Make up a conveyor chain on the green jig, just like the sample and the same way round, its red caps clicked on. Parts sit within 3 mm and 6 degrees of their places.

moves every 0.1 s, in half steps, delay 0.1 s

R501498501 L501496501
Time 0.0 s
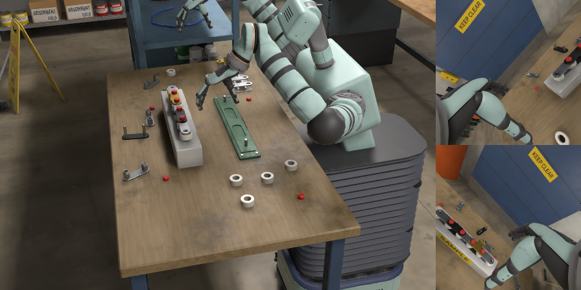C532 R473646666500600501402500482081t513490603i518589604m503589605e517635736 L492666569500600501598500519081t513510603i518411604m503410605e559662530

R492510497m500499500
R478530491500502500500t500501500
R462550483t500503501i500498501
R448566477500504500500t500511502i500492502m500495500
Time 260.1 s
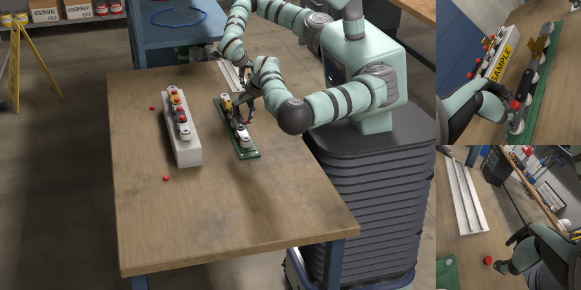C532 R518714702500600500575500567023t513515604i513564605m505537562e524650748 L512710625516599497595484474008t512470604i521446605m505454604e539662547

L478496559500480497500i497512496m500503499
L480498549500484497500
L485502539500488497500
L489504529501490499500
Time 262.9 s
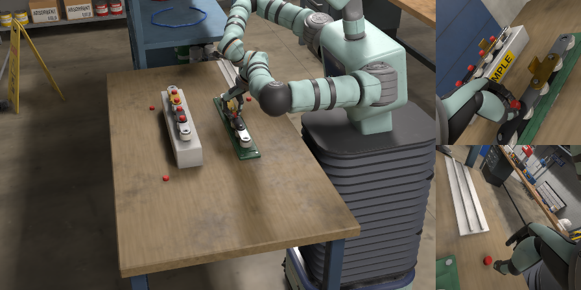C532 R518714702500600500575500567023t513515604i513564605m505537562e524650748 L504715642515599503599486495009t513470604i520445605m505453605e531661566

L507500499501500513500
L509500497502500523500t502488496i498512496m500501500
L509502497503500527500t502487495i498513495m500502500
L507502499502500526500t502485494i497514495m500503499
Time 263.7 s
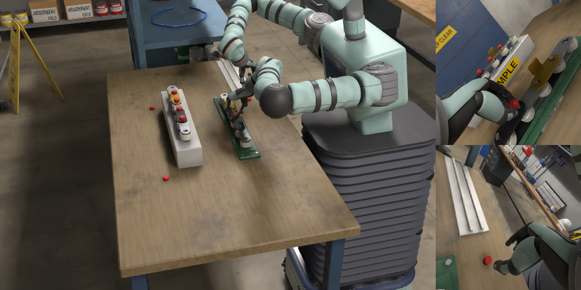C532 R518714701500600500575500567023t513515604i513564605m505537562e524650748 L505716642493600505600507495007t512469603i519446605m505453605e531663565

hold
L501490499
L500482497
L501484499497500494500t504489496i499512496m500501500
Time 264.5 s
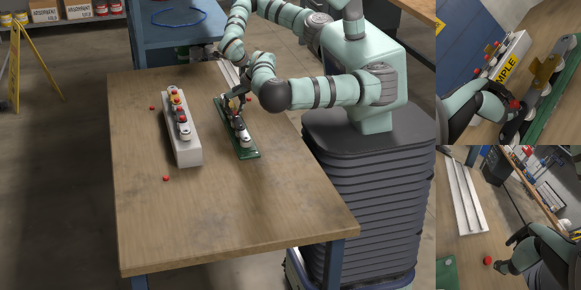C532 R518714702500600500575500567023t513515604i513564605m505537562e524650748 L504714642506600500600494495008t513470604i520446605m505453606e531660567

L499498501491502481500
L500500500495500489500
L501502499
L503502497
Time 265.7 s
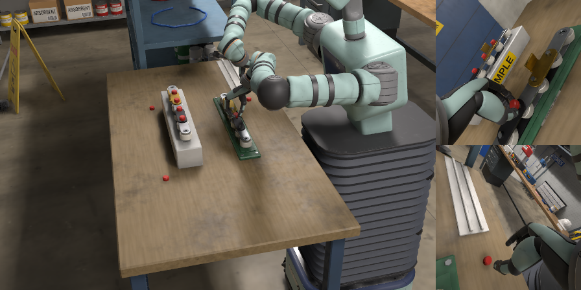C532 R518714702500600500575500567023t513515604i513564605m505537562e524650748 L505716642502600495600498495008t513470604i520446605m505453605e530659570

L503504500
hold
L501498499
Lt503489497
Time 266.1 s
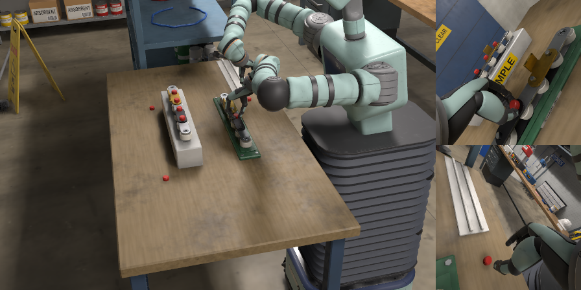C532 R518714702500600500575500567023t513515604i513564605m505537562e524650748 L505717642497600495600502495008t513471604i520447605m505453605e530660570

Lt502490497m500499501
hold
Lt502492498i499507498
Lt501497499i500502499m500500499
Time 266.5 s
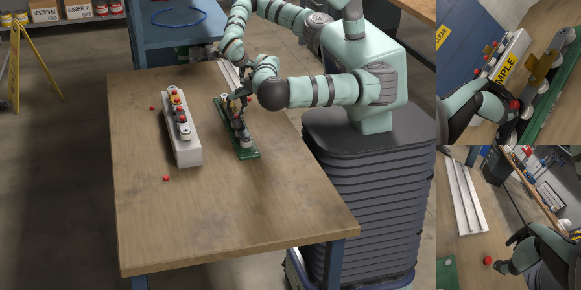C532 R518714702500600500575500567023t513515604i513564605m505537562e524650748 L505717642498600495600502495009t512471604i520447605m505453605e530660570

Lt500501500i500499500m500500499
Lt500501500i500499500m500499500
Lt500502500i500498500m500498500
Lt500502500i500497500m500497500
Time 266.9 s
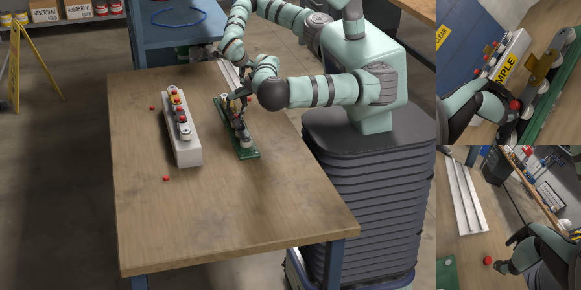C532 R518714702500600500575500567023t513515604i513564605m505537562e524650748 L505717642497600495600502495012t512473604i520445605m505452605e530660570

Lt501506500i500494500m500492500
Lt501510500i500491500m500487500
Li500494500
Li500498500m500493500
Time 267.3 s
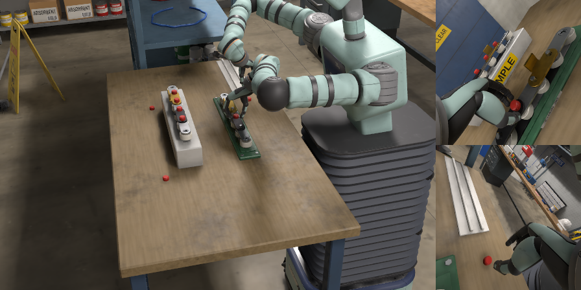C532 R518714702500600500575500567023t513515604i513564605m505537562e524650748 L505717642498600495600502495028t513480604i520438605m505442605e530660570

hold
hold
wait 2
R503508497500510500500t500497500i500503500 L501494499
R502522496500520500500 L501486499
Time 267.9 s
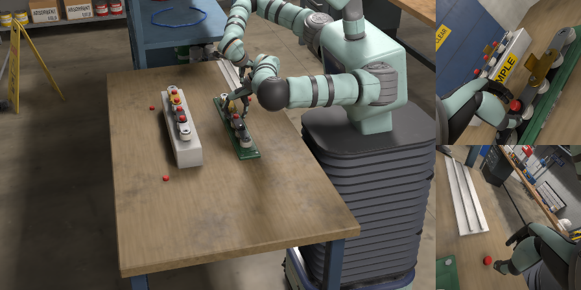C532 R518714702500600500575500567023t513515604i513564605m505537562e524650748 L505717642498600495600502495034t513484604i520437605m505438605e530660570

R500530497500526500500t500492500i500508500 L504468499
R501530499500530500500t500497500i500502500 L502452496
R501524499500524500500t500493500i500506500 L486438483
R501514499499516501500t500490500i500510500 L471432467501500501500m500499500
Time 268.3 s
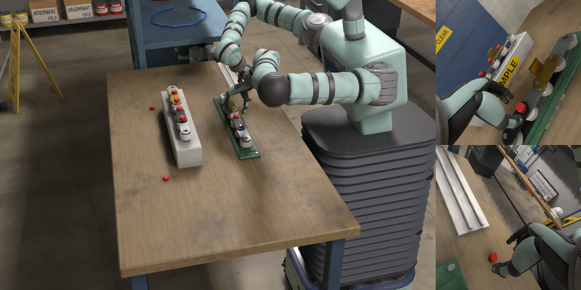C532 R518720701501600500586499551031t513510604i513569605m505537562e524655750 L505711642497600495600502495034t513484604i520437605m505438605e531655570

R503506497t500489500i500511500 L456442448
R503500497501502501500 L445456433501500499500
L440470427
R501496499500500500500 L439478426503500500500
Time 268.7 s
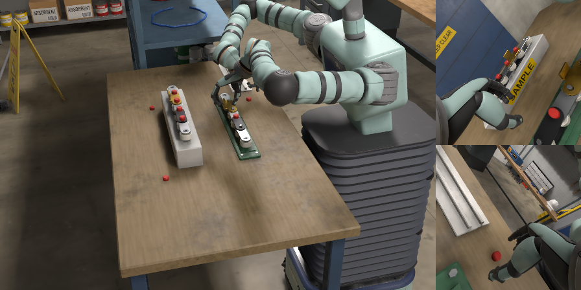C532 R518723701500600500589500545046t512499605i513580605m505537562e524657750 L495699632498600496600502495034t513484604i520437605m505437605e535651559

L439486423
L439492420
L439494420503500500500
L437498419t500501500
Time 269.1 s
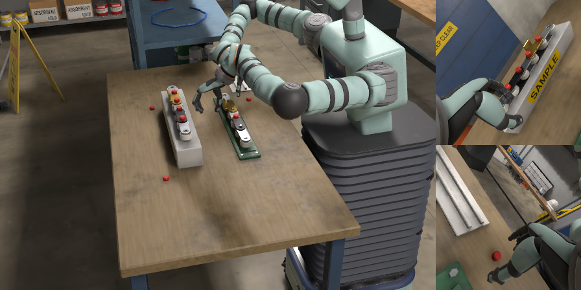C532 R518723701500600499589500545048t513498604i513580605m505537562e524657750 L481696615498600498600502494034t513484604i520437605m505437605e539655548

L436504417
L437508419501500501500
L440512422503500500500
L440518425i500499500
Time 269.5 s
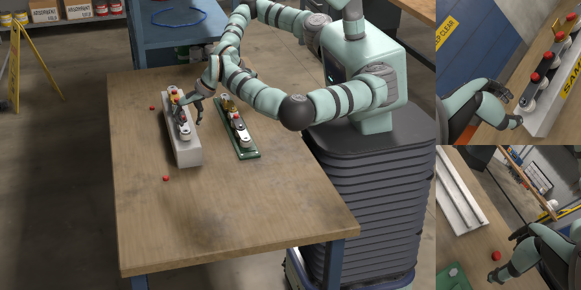C532 R518723701500600499589500545048t513498604i513580605m505537562e524657750 L467697597499600499600501494035t513485604i520437605m505437605e542660543

L443530428
L445540433501498501500
L458548446
L470552462
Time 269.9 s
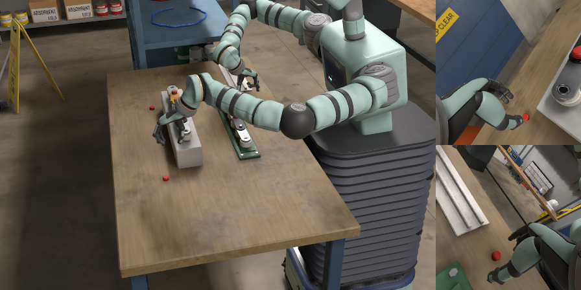C532 R518723701500600499589500545048t513498604i513580605m505537562e524657750 L454704581500600501600500495036t513485604i520436605m505437605e542666543

L485542481
L496528496
L501512501
L503502500
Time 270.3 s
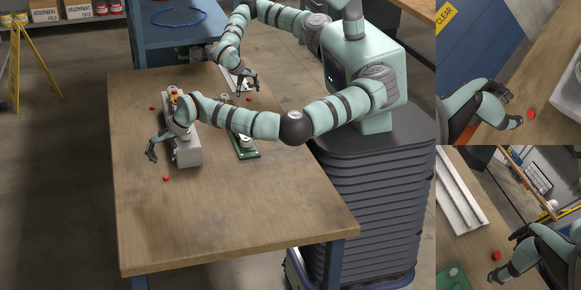C532 R518723701500600500589500545048t513498604i513580605m505537562e524657750 L450714575500600501600500495036t513485604i520436605m505437605e541672544

hold
hold
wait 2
L503496503
R503496497
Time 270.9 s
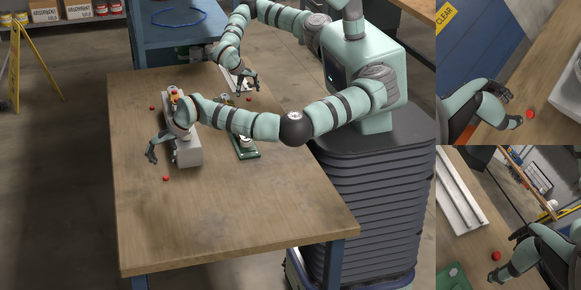C532 R518723701500600500589500545048t513498604i513580605m505537562e524657750 L450715575499600501600501495036t513485604i520436605m505437605e541672544

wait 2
R501498499
hold
Rm500500501
Rt500498500i502503500m499501510
Rt500495500i505506500m499512530
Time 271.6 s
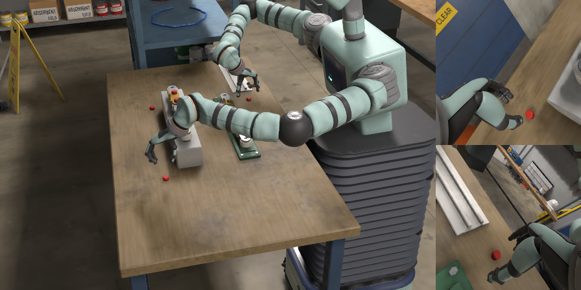C532 R518723701500600500589500545048t513498604i513580605m505537562e524657750 L450714575499600501600501495036t513485604i520436605m505437605e541672545

Rt500493499i505507499m499531539
Rt500494499i505505499m501549531
Rm501536515
Rm501524502
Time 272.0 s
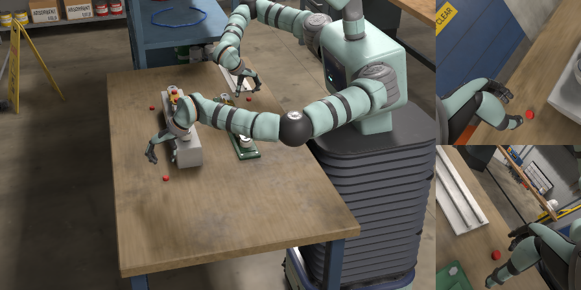C532 R518723701500600500589500545072t513491604i518587605m504564603e524657750 L450714575499600501600501495036t513485604i520436605m505437605e541672544

Ri501501500m500511499
Rm500507499
Rt500504501i500495501m500498499
Rt500507502m500498500
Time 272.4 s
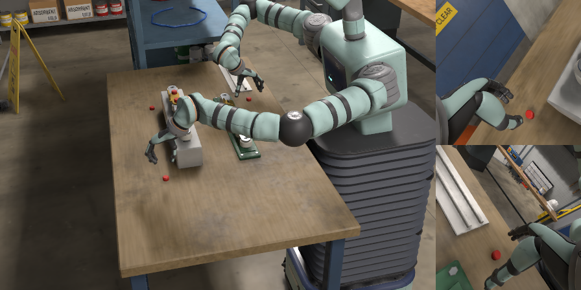C532 R518723701500600500589500545081t512490603i520590604m505589605e524657750 L450714575499600501600501495036t513485604i520436605m505437605e541672544

Rt500513503i500493502m500495501
Rt500503500i500499500m500499500
R504496499t500505501i500497501m500496500
Rt500497499i500500499m500499500
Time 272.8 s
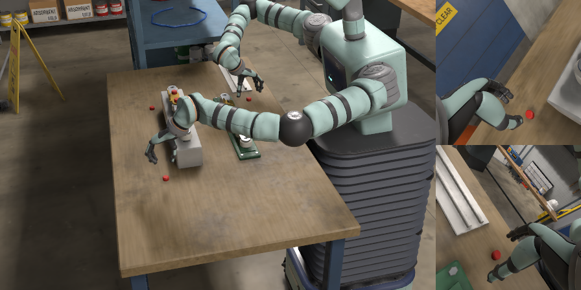C532 R518723701500600500589500545072t513499606i520583606m505585606e524657750 L450714575499600501600501495036t513485604i520436605m505437605e541672544

Rt500501499i500497499m500495500
hold
Rt500502500i500496500m500496500
Rt500504500i500496500m500495500
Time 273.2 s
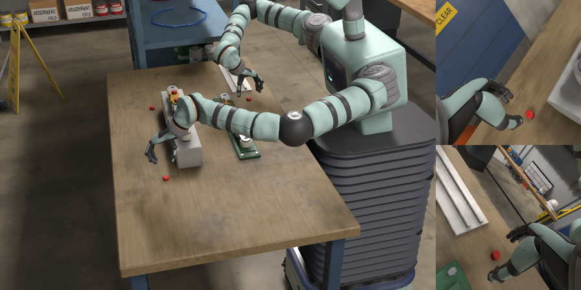C532 R518723701500600500589500545068t513499605i520580605m505580605e524657750 L450714575499600501600501495036t513485604i520436605m505437605e541672544

Rt500505501m500498500
Rt500513500i500494500m500495499
Rt500499500i500499500m501500500
Rt500504500i500496501m500496500
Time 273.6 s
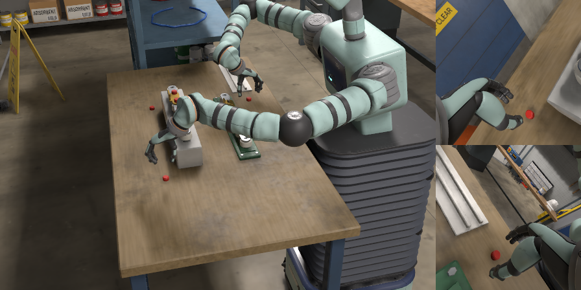C532 R518723701500600500589500545058t513505605i519575605m505576605e524657750 L450714575499600501600501495036t513485604i520436605m505437605e541672544

Rt500498499i501498500m500498500
Rt500504499i500495500m500495500
Rt500501499m500495500
Rt500504500i500496500m500495500
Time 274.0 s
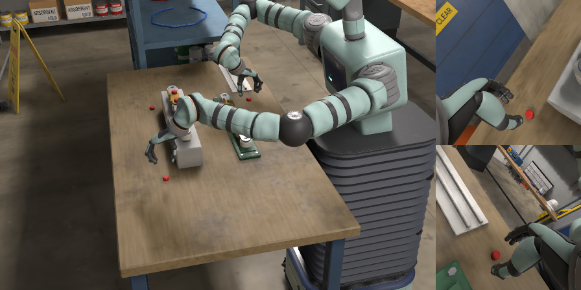C532 R518723701500600500589500545050t513508605i520570605m505572605e524657750 L450714575499600501600501495036t513485604i520436605m505437605e541672544

Rt500502500i500499500m500499500
Rt500509500i500496500m500497500
Rt500501500i500498500
Rt500505500i500497500m500497500
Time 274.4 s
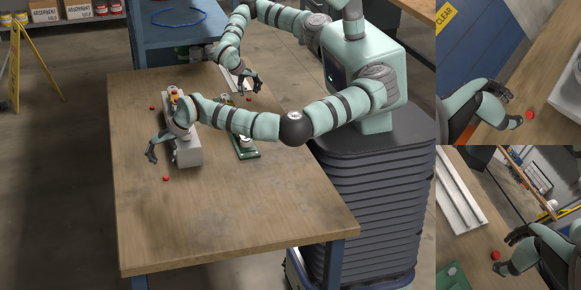C532 R518723701500600500589500545042t513514604i520567605m505568605e524657750 L450714575499600501600501495036t513485604i520436605m505437605e541672544

R501498501t500509499i500494499m500494499
Rt500504500i500495500m500496500
R503498500t500503500i500495500m500495500
Ri500500501m500499500
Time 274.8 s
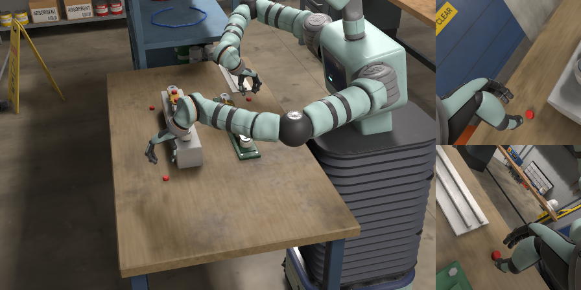C532 R518723701500600500589500545031t513519604i520562605m505563605e524657750 L450714575499600501600501495036t513485604i520436605m505437605e541672544

Rt501509498i500496499m500496499
Rt500501500i500499500m500499500
R503506500t500506499i500495499m500496500
R501522499t499496501i500501500m500500501
R501530499 L503496500
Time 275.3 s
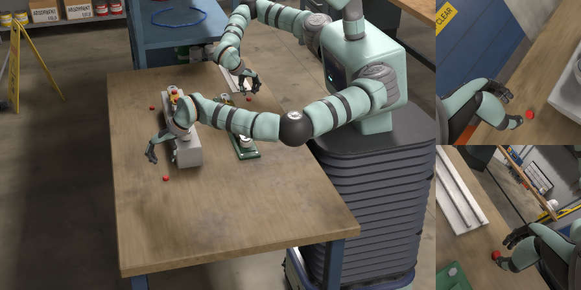C532 R518724701500600500589500545024t513523604i520558605m505560605e524658750 L450714575499600501600501495036t513485604i520436605m505437605e541672544

R503522497
R504512499
hold
hold
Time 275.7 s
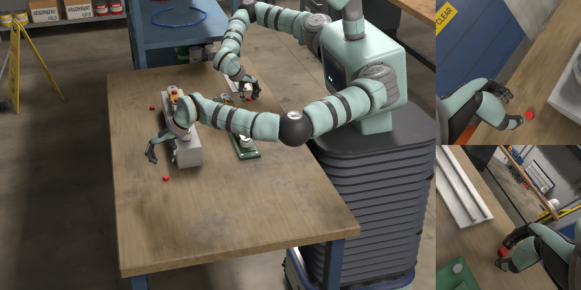C532 R518729701500600500589500545027t512520604i520560605m505560605e523661750 L449714575499600501600501495036t513485604i520436605m505437605e541672544

Rt500499500
hold
Rt500505500i500496500m500495500
hold
Ri500496500m500495500
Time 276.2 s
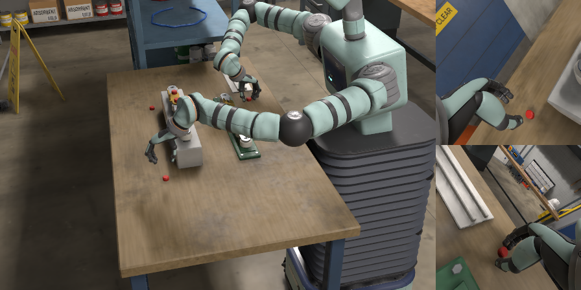C532 R518729701500600499589500545024t512521605i520558605m505557605e523661750 L450714575499600501600501495036t513485604i520436605m505437605e541672545

Rt500505500i500496500m500495500
Ri500496500m500495500
Rt500505500i500496500m500494500
Rt500503500i500496500m500494500
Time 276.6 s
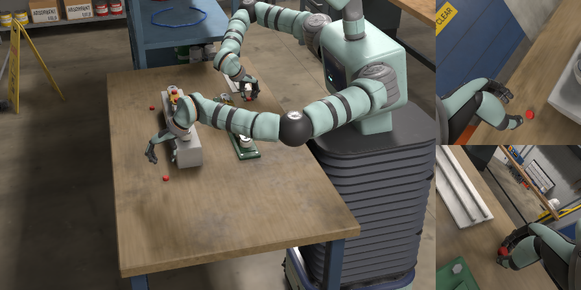C532 R518729701500600499589500545015t513525605i520553605m505552606e523661750 L450714575499600501600501495036t513485604i520436605m505437605e541672545

R497486491499502501500t500504499i500499500m500498499
R492466477498504504500t501512496i499497498m500496497
R484452454498508507500t502516495i499495498m500495497
R477448426495514510500t501514495i499494498
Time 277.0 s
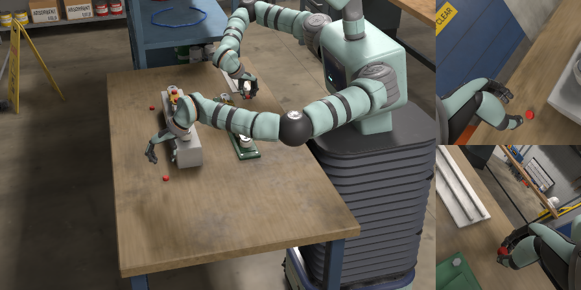C532 R516725697498600499590502543012t513527604i520553605m505550605e522660749 L450714576499600501600501495036t513485604i520436605m505437605e541672544

R471452414494516511500t501513496i499492498m500493497
R470456416495516513500t501515495i499491497m499492496
R473462421497516511500t501516494i499490497m499491496
R475468427495514510500t501517494i498490497
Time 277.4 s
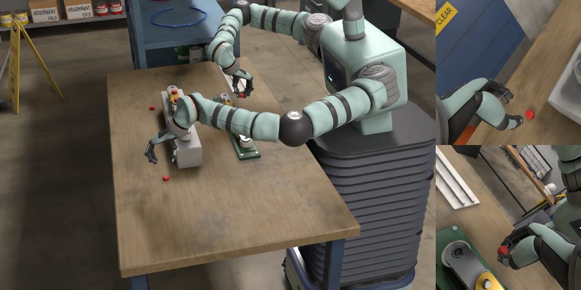C532 R510715679489599496594511532010t513528604i520553605m505549605e515659739 L450714575499600501600501495036t513485604i520436605m505437605e541672545

R478476436495512510500
R483482444495510510500
R487488454497508508500
R488494461498508507500t502515495i499492497m500494497
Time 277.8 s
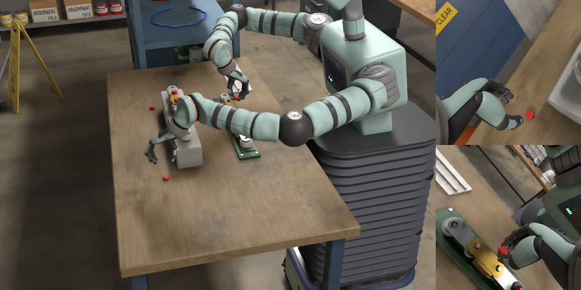C532 R505711665483598495596518523010t513528604i520552605m505549605e510659728 L450714575499600501600501495036t513485604i520436605m505437605e541672544

R491500473498506504500t501512496i499493498m500495498
R496506484
R500506494499502501500
hold
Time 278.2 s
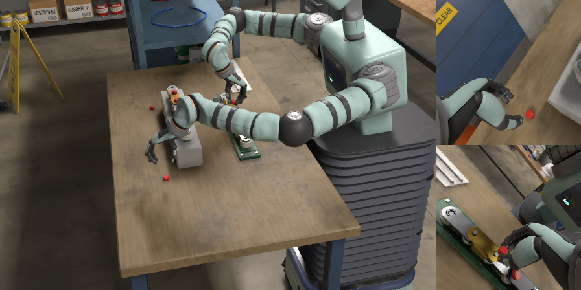C532 R503711660480598495596520520010t513528604i520553605m505549605e508660723 L450714575499600501600501495036t513485604i520436605m505437605e541672544

R503498500499500501500
hold
hold
R501502501503500497500
